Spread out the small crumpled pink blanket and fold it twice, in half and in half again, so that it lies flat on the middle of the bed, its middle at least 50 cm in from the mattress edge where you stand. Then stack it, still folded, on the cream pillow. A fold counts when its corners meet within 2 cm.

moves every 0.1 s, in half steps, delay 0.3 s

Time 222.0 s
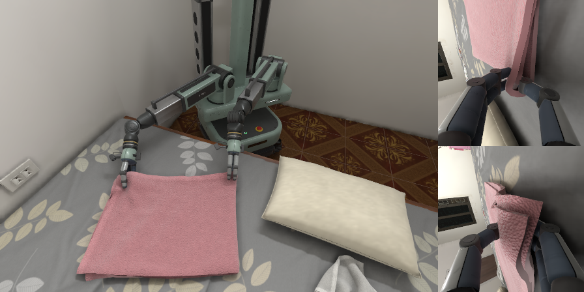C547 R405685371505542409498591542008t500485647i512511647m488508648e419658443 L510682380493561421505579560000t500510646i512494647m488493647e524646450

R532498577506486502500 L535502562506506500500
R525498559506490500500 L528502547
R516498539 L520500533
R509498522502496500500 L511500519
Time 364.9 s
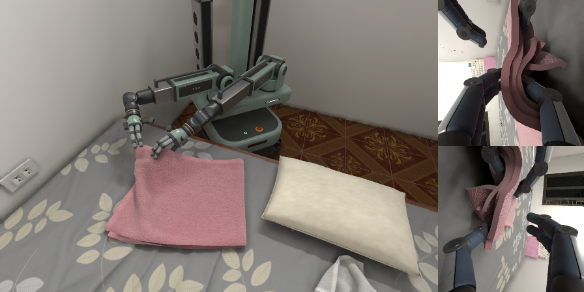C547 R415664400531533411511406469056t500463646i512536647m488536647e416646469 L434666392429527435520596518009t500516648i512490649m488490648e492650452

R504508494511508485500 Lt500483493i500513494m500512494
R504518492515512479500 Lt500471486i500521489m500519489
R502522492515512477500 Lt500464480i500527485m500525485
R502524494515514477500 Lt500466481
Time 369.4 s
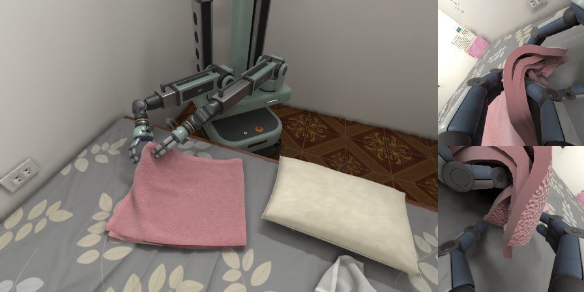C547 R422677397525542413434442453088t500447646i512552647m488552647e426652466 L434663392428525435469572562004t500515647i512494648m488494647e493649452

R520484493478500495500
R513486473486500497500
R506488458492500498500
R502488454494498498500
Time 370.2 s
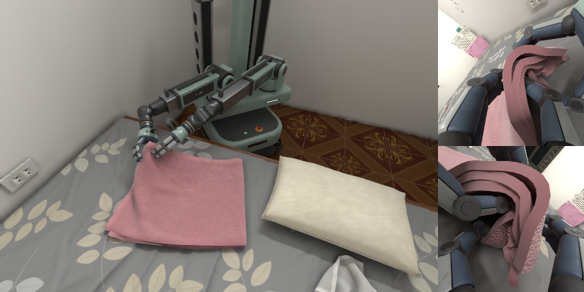C547 R426673391527521406431437466088t500447646i512552647m488552647e428658465 L434663392428525435469572562004t500515647i512494648m488494647e493649452

R470482499495494524500t500512500i500489500m500489500 L502500500494502492500
R474480501494492532500t500512500i500489500m500489500 L502500500485504487500
R476476501492490536500i500489500m500489500 L500502502481506483500
R476476501492488538500t500504500i500488500m500488500 L500502502479508481500
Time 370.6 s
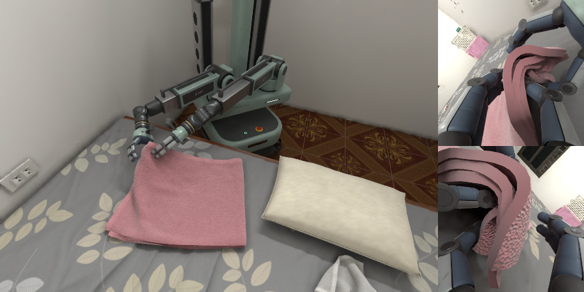C547 R421671390527521406437430466084t500449646i512550647m488550647e425657464 L434663392428525435469572562004t500515647i512494648m488494647e493649452

R482476503490488541500t500503500i500488500m500488500 L500504500479508479500
R488476503490486543500t500509500i500490500m500494500 L502504500477508479500
R492476502490486543500t500511500m500494500 L502504500477508479500
R494480502490486543500t500503499i500498499m500497499 L502504500477508479500
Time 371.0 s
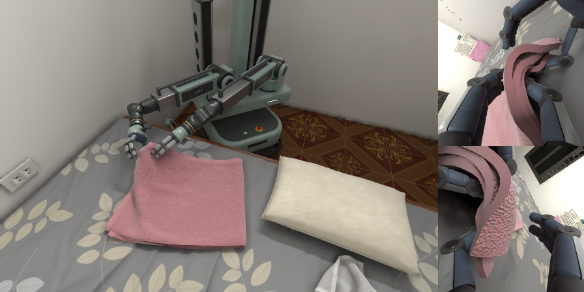C547 R417667391528523407455417466060t500459646i512536647m488536647e420654463 L434664392428525435479582554004t500515647i512494648m488494647e493649452

R498490502492490534500t500505499i500494499m500492499 L500506500479508481500
R502502502493492526500t500502500i500498500m500498500 L500510500481506481500
R504508502497494518500t500507499i500496499m500497499 L502514500483506483500
R506512502497494516500t500503500i500502500m500502500 L502516500485506483500
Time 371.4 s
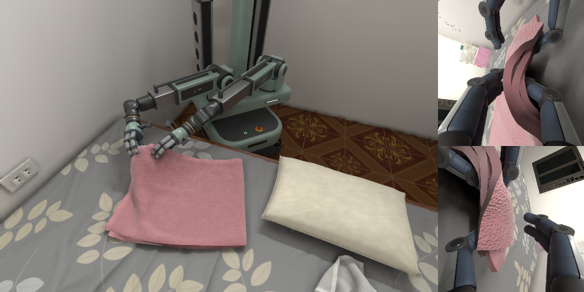C547 R415664391530525408483406470045t500466645i512528646m488528646e417650463 L434665392429525435494591542004t500515647i512494648m488494647e493650452

R506512502497494516500 L502516500485506483500
R506512502497494516500 L500516500485506483500
R504512502497496516500t500501500 L500516502485506483500
R504512500499496516500 L500516502485506483500
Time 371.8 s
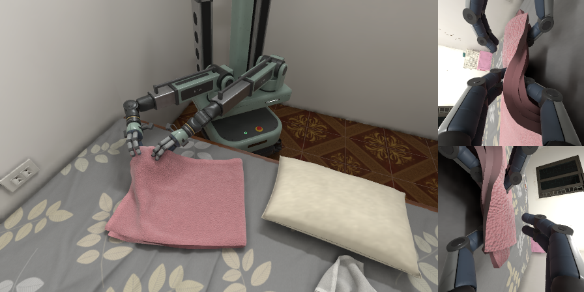C547 R416666391530526408493405471039t500470645i512526646m488527646e417650463 L434668392429526435503594534004t500515647i512494648m488494647e493652452

R504512500499494516500 L502516500485506481500
R502512500499494514500 L502516500485506483500
R502508502498496510500 L502510500489506488500
Rt500501500
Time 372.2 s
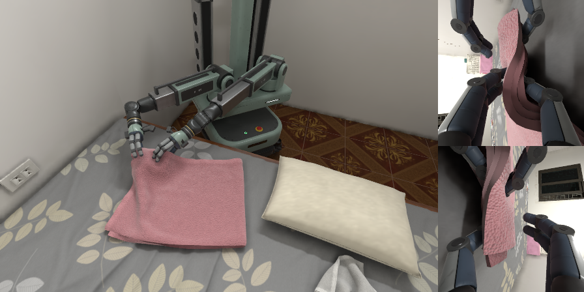C547 R416669391531527409503404473040t500470645i512528646m488528646e417652463 L434671392429528435514596525004t500515647i512494648m488495647e492654452

hold
L500498500500500498500
hold
hold
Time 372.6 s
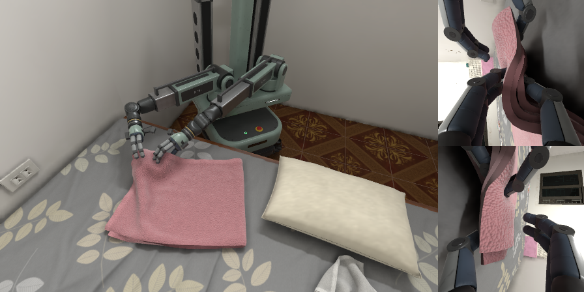C547 R417670392531528409509404473040t500471645i512528646m488528646e417653463 L434673392429529435521596520004t500515647i512494648m488495647e492655452

hold
Rt500501500
R500498500498500500500t500512500i500489500m500489500
R500500502
R500504502496500500500t500512500i500489500m500489500
R500504502496500498500t500502499i500499500m500499500
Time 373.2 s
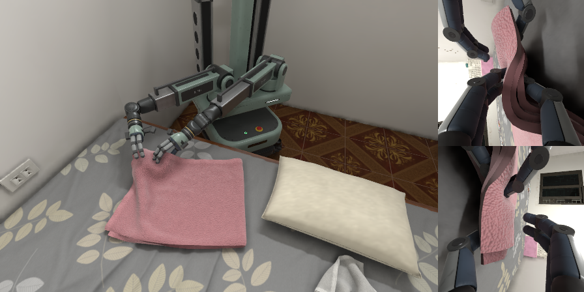C547 R417670392531528409509404473040t500471645i512528646m488528646e417653463 L434673392430529435521596520004t500515647i512494648m488495647e492655452

R500506502496500498500t500506498i500496499m500496499 L502498500
R500504504496500498500t500509496i500493498m500494498
R500506504496500498500t500511497i500492498m500492498
R500504504496500498500
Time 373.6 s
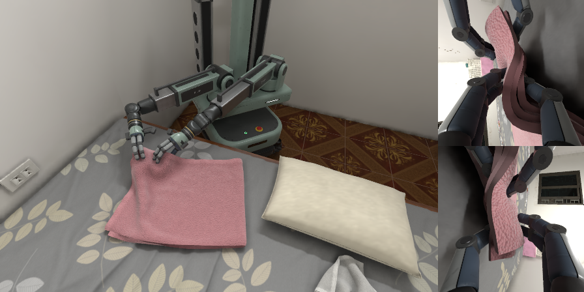C547 R417671392531526409508403476020t500481645i512518646m488518646e417655463 L434673392430529435521596520004t500515647i512494648m488495647e492655452

R500504502496500498500m500496499 L502496500t500471484i500521488m500519489
R500506502496500500500t500506498i500495499m500496499 Lt500488493i500503496m500502496
R500504502496500500500t500506498 L500494498t500509498i500483499m500482499
R502498502496500500500 L500494498502500498500t500517499i500480499m500476499
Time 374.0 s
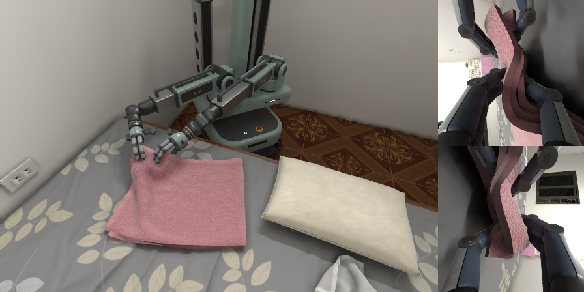C547 R416672392532524408507403478009t500487644i512514645m488513645e417657464 L434673392430529435521596520004t500515647i512494648m488495647e492655452

R502492500496500498500t500506498i500494498m500496499 Lt500519500i500475500m500475500
R504490500 L500494500502500498500t500516500i500483500m500484500
R504484500496500498500t500505498i500495498m500497499 L500494500502500498500t500506500i500492500m500494500
R504476500494500498500i500495499 L500494498502500498500t500500501i500499500
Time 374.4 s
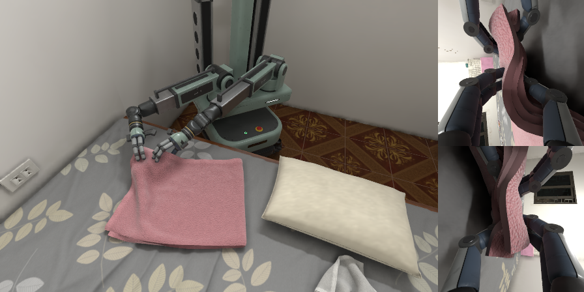C547 R416673393532521407507402480008t500488644i512514646m488512645e417659465 L434673392430530435522595520029t500525645i512479646m488478646e492654451

R504470500490500498500t500504499i500496499m500498500 L500494500502500498500t500497500m500502500
R504468502490500496500t500503499 L502496506502500498500
R504468502490500496500i500497499 L504498510502500498500i500501500m500501500
R504468500490500496500t500502499m500498499 L507498512502500498500
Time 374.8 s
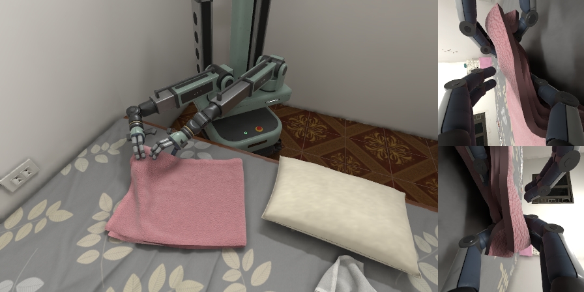C547 R417670393532518407506402483008t500488644i512514646m488512645e417658465 L433672392430532436523595521050t500534646i512468647m488468646e492652451

R504468500490500496500t500501500m500499500 L507498512502500498500
R504468500490500496500i500498500 L507498512502500498500
R504468500490500496500t500501500m500501500 L507498512502500498500
R504466500490500496500i500499500 L507498512502500498500i500502500
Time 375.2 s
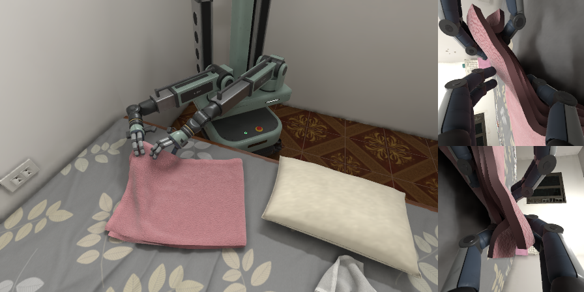C547 R417666393532512406504401488009t500487644i512514646m488513646e418657465 L434672393431533436524594522047t500532645i512468647m488469646e492652452

R502472500490500496500 L504498510502500498500
R502480500494500498500
Rt500502500 Li500504499
hold
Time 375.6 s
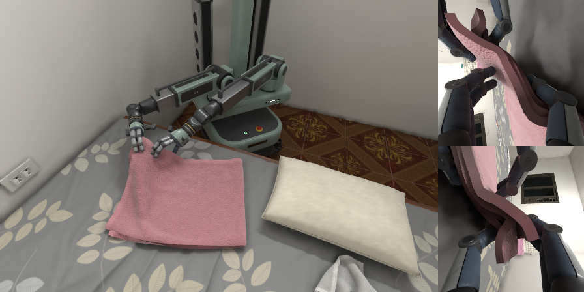C547 R418660393532506405501400495012t500485646i512514647m488514646e418656466 L435672395431535436526594523047t500532645i512467647m488469646e493651454

hold
Li500504499
L502498500
hold
Li500503500
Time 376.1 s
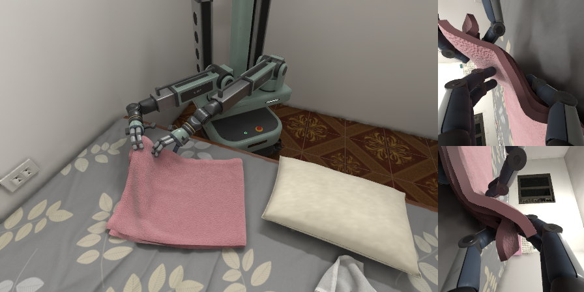C547 R418658393532504405501400497013t500484646i512513647m488514646e418655466 L435672396431535437526594524046t500532645i512469646m488469646e493651454

R500500502 Lt500491500i500509500m500509500
R500504502502500502500 L500494502t500492498i500505499m500506499
R500510502504500502500 L498490502498500502500t500481495i500513497m500515497
R498512500506500502500 L498486504t500472488i500521493m500522493
R498514500506500502500 L498486502498500502500t500475490i500520494
R498518500506500502500 L500486502496500504500t500483493i500516495m500515495
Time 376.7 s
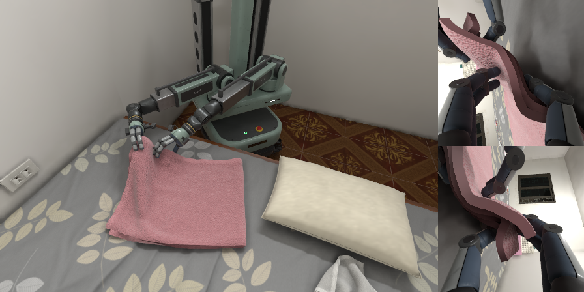C547 R418659393532504405501400496012t500484646i512513647m488514646e418656466 L435672396431535437526594524034t500526645i512475646m488475646e493651454

R500520500508500504500 L502486502496500504500t500490498i500511498m500510498
R500522500508500504500 L504486502494500506500t500496500i500507499m500506499
R500522500508500504500 L504484502494500506500t500499501i500504500m500503500
R500522500508500504500 L504484502494500506500t500501502i500503500m500502500
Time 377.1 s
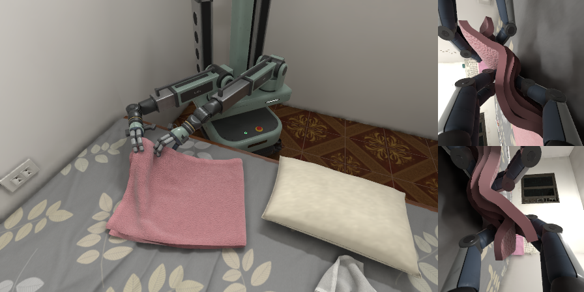C547 R417663393532509406503400492012t500485646i512514647m488514646e418656466 L435669396431533436524595522008t500511640i512485644m488486644e493650455

R500522500508500504500 L502484502496500506500t500502502i500502500m500501501
R500524500508500504500 L502484502496500506500t500502502i500501500m500500501
R500520500508500502500 L502484502496500504500t500501501
R500512500
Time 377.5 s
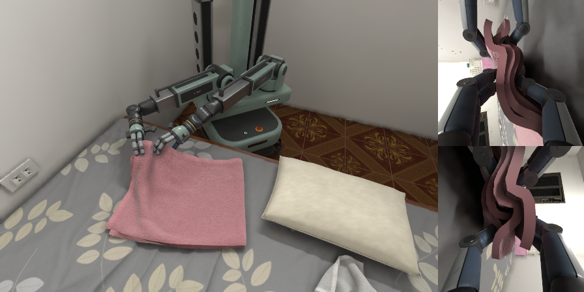C547 R417667393532514406505401487011t500485646i512514647m488514646e418657465 L435667397430528435521596519012t500514643i512485646m488485645e494650456

L500492502498500502500
Lt500500501
Li500500501
L502498500
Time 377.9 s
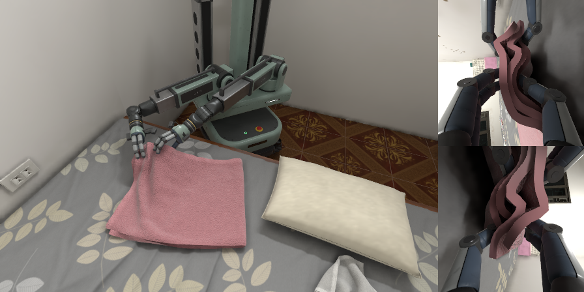C547 R417670393532517407505401484011t500485646i512514647m488514646e417658465 L435665397429526434519597518014t500516645i512485646m488485646e494650456

hold
Lt500498499i500501500
hold
L500498500
Lt500501500i500498500m500497501
L498496500502500498500t500506500i500493500m500492501
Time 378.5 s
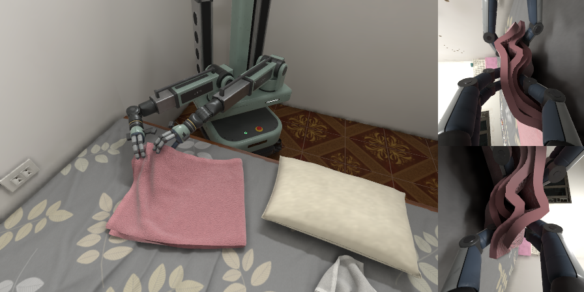C547 R417670393532517407505402484011t500485646i512514647m488514646e417658465 L435665397429526434519597517016t500518646i512484647m488485646e494650456

Lt500509500i500490500m500490501
L500496502502500498500t500508500m500491500
L500496504t500506499
L502494508
L502492510502500498500t500502499
L502490510
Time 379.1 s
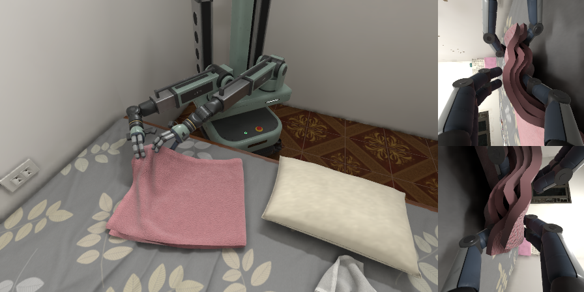C547 R417670393532517407505402484011t500485646i512514647m488514646e417658465 L435665397429527435520596518033t500526646i512476647m488476647e494649456

L502490510t500499500
L502492508
L502494506t500498500
Lt500498500
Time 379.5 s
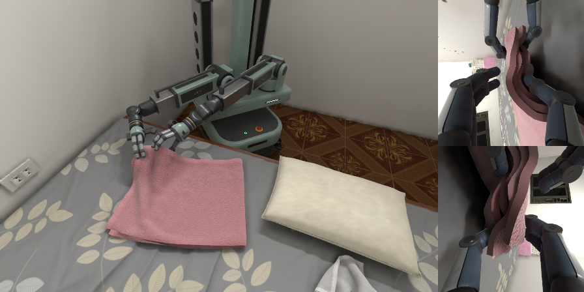C547 R417670393532517407505402484011t500485646i512514647m488514646e417658465 L435664398430528435521596519039t500530645i512474647m488474647e494648458

hold
hold
hold
hold
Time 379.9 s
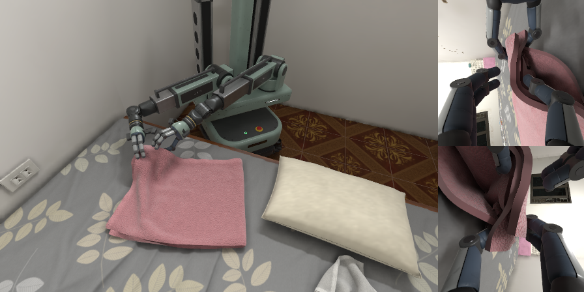C547 R417670393532517407505402484011t500485646i512514647m488514646e417658465 L435664399430528435521596519037t500528645i512474647m488474647e494647459

hold
R502494500 L500504492504500496500t500509500i500490500m500490500
R502490500 L497510484506500494500
R502486502 L497512478508500492500
R502484502 L497514478508500492500t500504500
R502478502 L495514476508500492500
R504472502498500500500 L495516478508500492500
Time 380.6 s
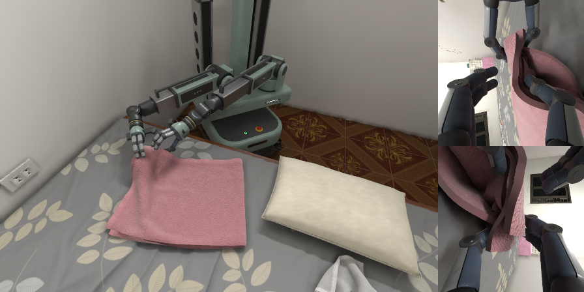C547 R417670393532517407505402484011t500485646i512514647m488514646e417658465 L435665398430531435523595521048t500533645i512468647m488468647e494647457

R504466502496500500500 L495512482
R506462502494500498500 L498508490504500498500
R506462502 L498506494
R506462502496500498500 L498506496502500500500
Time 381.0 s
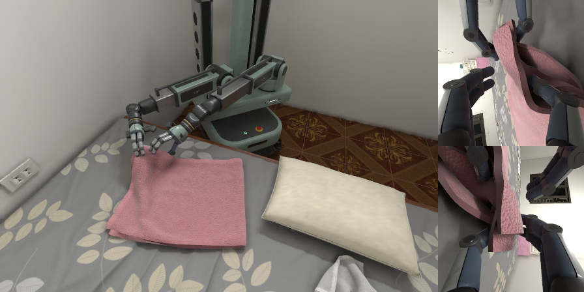C547 R417666393532517407505401484011t500485646i512513647m488514646e418654465 L434668394432538437528593525055t500537645i512465647m488464647e491646452

R506462500494500498500 L498506496502500498500
R506460502 L498506496
R506460502494500498500 L500506498
R504462502 L500506498
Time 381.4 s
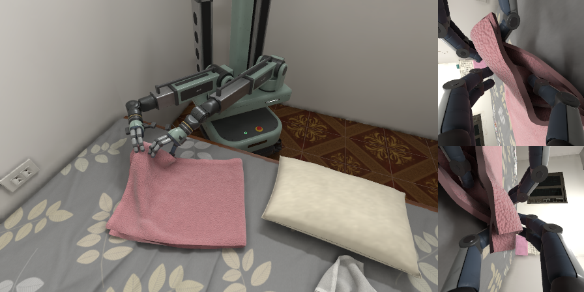C547 R418661393532515406504401486012t500485646i512513647m488514646e418652466 L433669393432539438528592527055t500537645i512465647m488464647e490647451

R504474502 Li500500499
hold
Rt500499499i500501500 L500498500
Rt500498500
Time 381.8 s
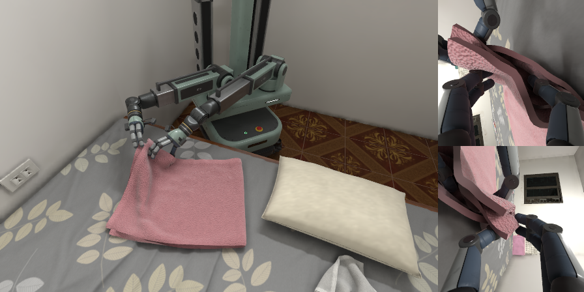C547 R419654393532511406503401489011t500486646i512513647m488514646e419648466 L433671392433540438529592527056t500537645i512464647m488464647e490647450

hold
Li500500501
hold
hold
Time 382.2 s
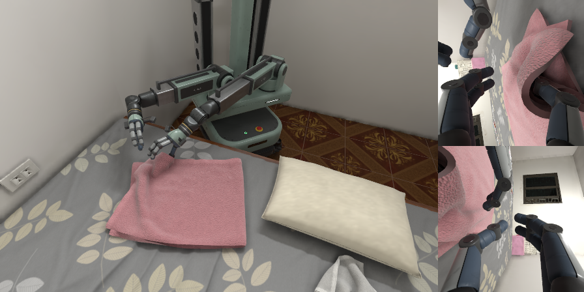C547 R419653394532511406503401490011t500486645i512514647m488514646e419647466 L433671392433540438529592527056t500537645i512464646m488464647e490647450

hold
hold
R500498500t500495500i500505500m500505501 L504496502t500495500i500505500m500505500
R500498500502500500500t500483500i500517500m500517501 L506494504498500502500
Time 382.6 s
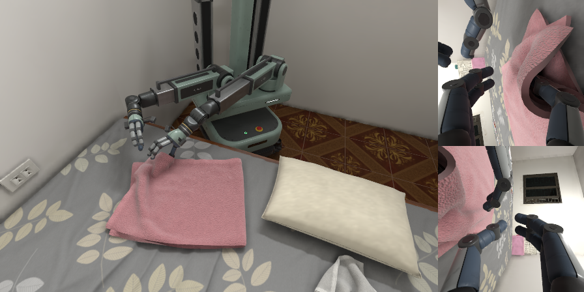C547 R419653394532511406503401490012t500485646i512514647m488514646e419647466 L433671392433540438529592527056t500537645i512464647m488464647e490647450

R498500502504502498500t500482500i500518500m500519500 L508490508t500495500i500505500m500505500
R498502502506504498500 L508490508496500504500t500495500i500506500m500505500
R496504504508506496500 L508490508t500495500i500506500m500505500
R494506504510506496500 L508492508496500504500t500495500i500506500m500505500
R492508504512506493500m500501500 L508492508t500495500i500506500m500506500
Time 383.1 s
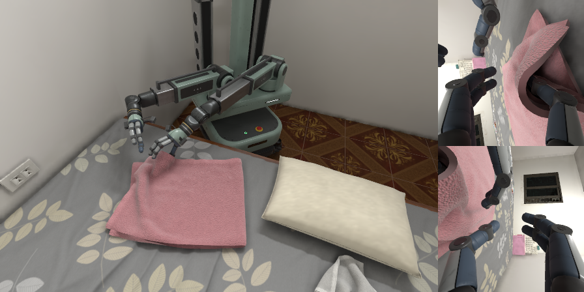C547 R418653394531512406502401488045t500468646i512530647m488530647e419647466 L434670393432539437528592526046t500532646i512469647m488469647e491647451

R492508506514508493500 L508492508498500502500t500495500i500506500m500506500
R490508506516508493500 L508492506498500502500t500495500i500506500m500506500
R490510506518510493500 L506496506498500502500t500495500i500506500m500506500
R488512507520510493500 L506498504498500502500t500495500i500506500m500506500
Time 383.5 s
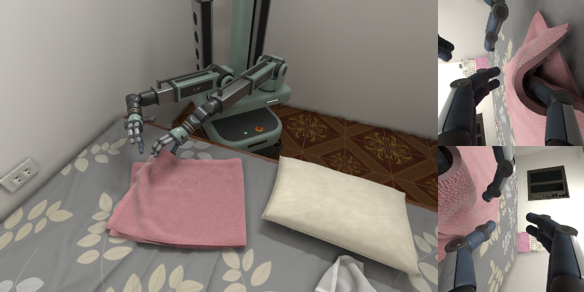C547 R417655394528517406498402481050t500466646i512533647m488533646e420646467 L435669395432536437527593525034t500527646i512476647m488475647e493648453

R488514507520512491500 L504500504498500502500t500495500i500506500m500506500
R488514509520512491500 L504500504498500502500t500495500i500506500m500506500
R488514509522512491500 L504500504498500502500t500494500i500506500m500506500
R488514509522512491500 L504500502498500502500t500494500i500506500m500506500
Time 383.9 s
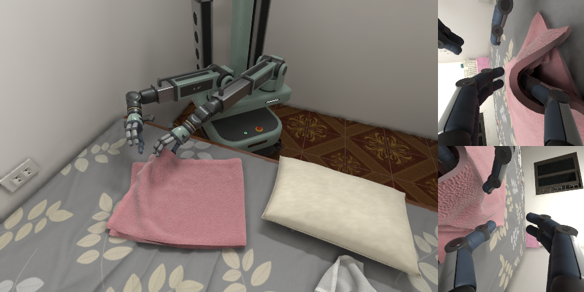C547 R415657396524525406493404472050t500466646i512533647m488533646e420644468 L436669395431535436526594524023t500522646i512482647m488481647e493648454

R486514509521512489500 L504500502498500502500t500494500i500506500m500506500
R486514509521512489500 L504500502498500502500t500494500i500506500m500506500
R486514509523512489500 L504500504498500502500t500493499i500507499m500506499
R486514509524512491500 Lt500492499i500507499m500507499
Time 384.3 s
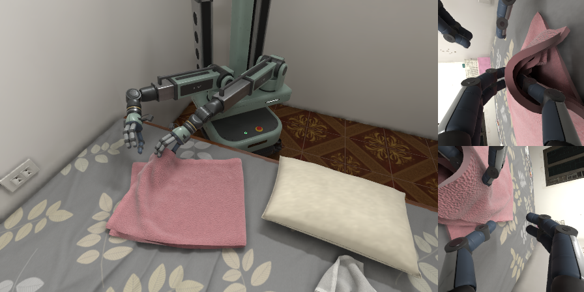C547 R412661397519537409484410460050t500466646i512533647m488533646e421641468 L437669396431533436525594522010t500516646i512489647m488488647e494649455

R486514507522512491500 L504494502t500497499i500508499m500508499
R486514507522512491500 L512482497i500508499
R488514507522512491500 L520468493498500502500t500490496i500508497m500507497
R488512507520512491500 L525460489498500504500t500477490i500515492m500515492
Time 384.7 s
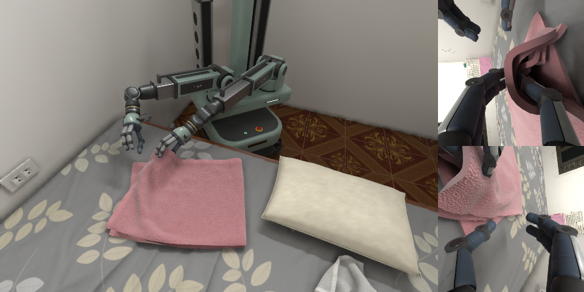C547 R410664399515548413476417450050t500466646i512533647m488533646e420638467 L437669396431532436524595522007t500515647i512492648m488490648e495650455

R488512507518510493500 L527458487496500504500t500467483i500522487m500522488
R488510507518510493500 L529456487t500466481i500524486m500524487
R490510506516508493500 L529456489496500502500
R492508506516508493500 L529456489m500524487
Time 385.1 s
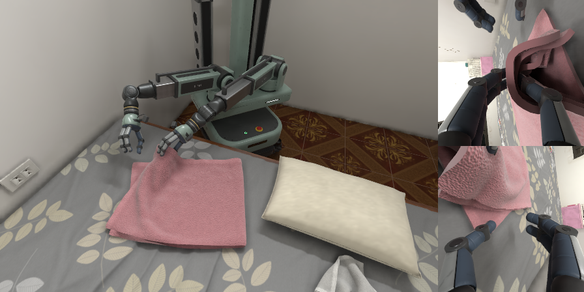C547 R407667400512557419468425443050t500466646i512533647m488533646e419636465 L440664395430531435522595521004t500514647i512494648m488492648e498646454

R492508504514508493500 L529456489498500504500
R494506504512506495500 L529454489496500504500
R496506502508504496500 L527456489
R498502502506504498500 L527456489496500502500
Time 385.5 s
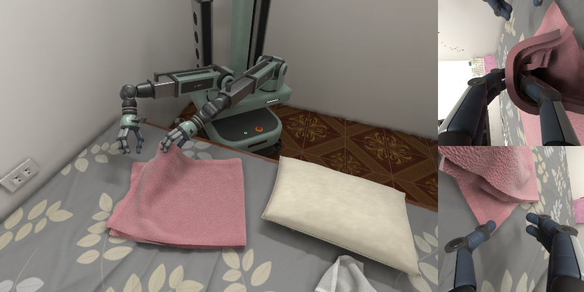C547 R406669401511564424462432438050t500466646i512533647m488533646e418635463 L445656393430529435521596519003t500514647i512495648m488492648e503641453

R498502502 L527458489
L520470493498500502500
R500498500502500500500
L504492500
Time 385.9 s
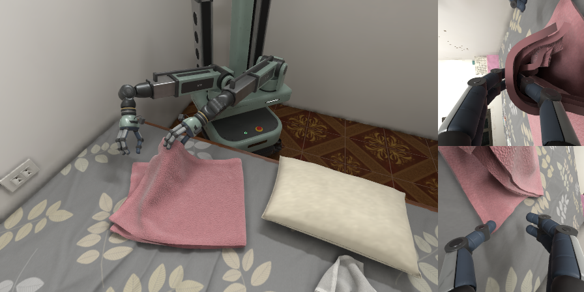C547 R405670402510566426459435436050t500466646i512533647m488533646e418634462 L449650391429526434520596518003t500514647i512494648m488492648e506638452

hold
L502496500
hold
hold
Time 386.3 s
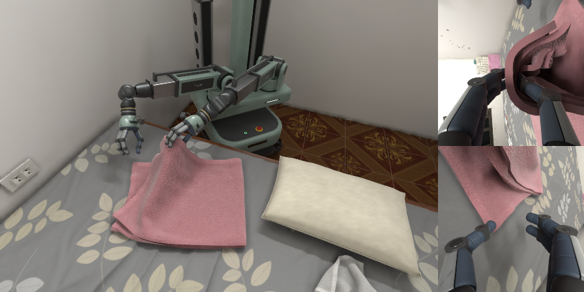C547 R405670402510567427459436435050t500466646i512533647m488533646e418634462 L451647390429526434519597517003t500514647i512494648m488492648e508635451

hold
hold
hold
hold
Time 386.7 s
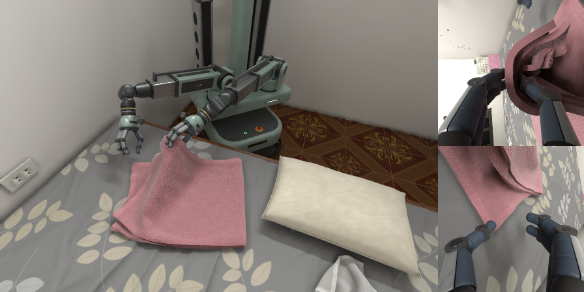C547 R405670402510567427459436435050t500466646i512533647m488533646e418634462 L451647390429526434519597517003t500514647i512494648m488492648e508635451

R506500504496498500500t500505500i500495500m500495500 L496498500
R510504510490494502500 L490500502
R519510519482490505500t500505500i500495500 L480504505
R525516529474486507500t500501500i500499500m500499500 L472506507
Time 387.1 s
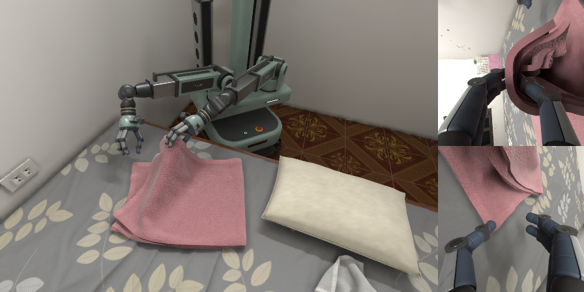C547 R405670402511567426459436436049t500467646i512532647m488533646e418634462 L451647390429526434519597517003t500514647i512494648m488492648e508635451

R532522537468482508500t500504499i500497500m500497500 L464506510
R536524540464478510500t500502500i500498500 L458508510
R538526542462476510500t500504499i500497500 L456508510
R540526542460476510500t500500501i500499500m500501500 L454510510
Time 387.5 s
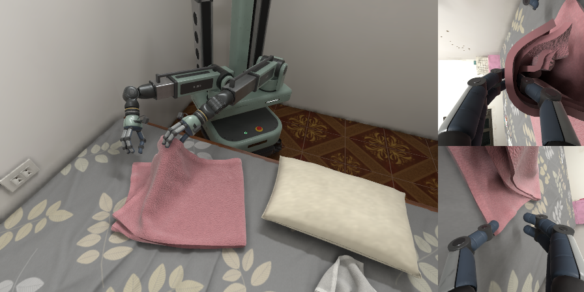C547 R408672405514559420464428441041t500471646i512528647m488529646e419638467 L447648391429526434519597517003t500514647i512494648m488492648e505636451

R538524540462478510500t500499500m500499500 L458508510
R534522534466480508500t500499500 L462508510
R525516527474484507500 L470504509
R517510519482488505500 L480502505
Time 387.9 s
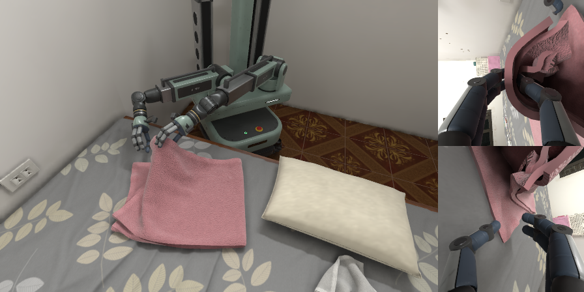C547 R415677412522541412476414454036t500474646i512526647m488527646e422651478 L440650392429526434519597517003t500514647i512494648m488492648e499637452

R511504512
L496498502
hold
hold
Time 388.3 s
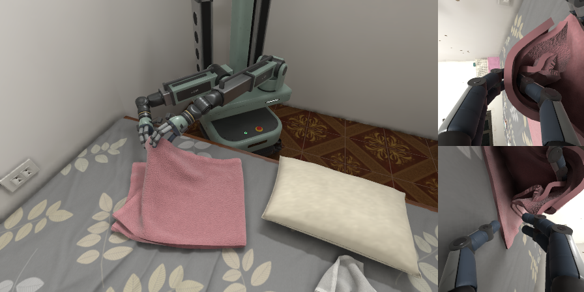C547 R419680416529528409483407466036t500473645i512526647m488526646e423660484 L434652394429526434519597517003t500514647i512494648m488492648e493638453

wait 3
R513498487504504490500
R525500473509508478500
R532500464513512469500
R534498460512514467500
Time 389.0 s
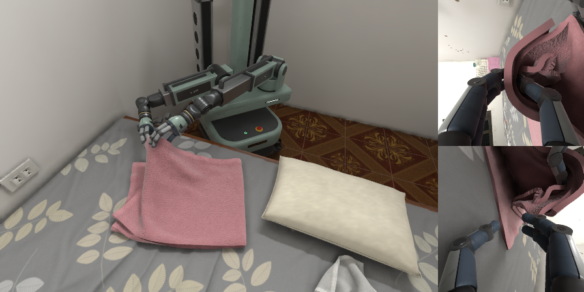C547 R419680417530528409484407466036t500473645i512526647m488526646e423661485 L434652394429526434519597517003t500514647i512494648m488492648e493639454

R526494461511514471500
R516492459509512476500
R500486466503508484500
R489482473
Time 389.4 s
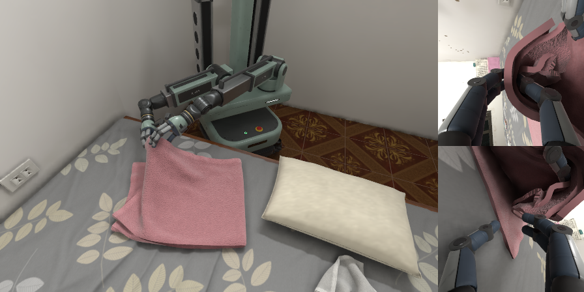C547 R424680411529529409468413462036t500473645i512526647m488526646e427660481 L434652394429526434519597517003t500514647i512494648m488492648e493639454

R481480479
R479480481498502500500
R481476485496500502500
R483470489494500504500
